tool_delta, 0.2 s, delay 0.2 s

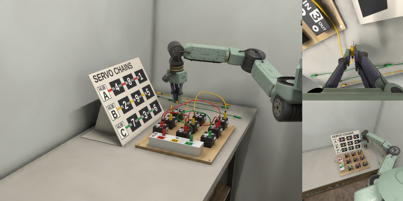R 148 528 1696, 11 99 11, -64 -1 77, 10. Base. Camera 604, 1 30 95, 100 -3 0

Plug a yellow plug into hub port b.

R504496509497494483497 B500500500
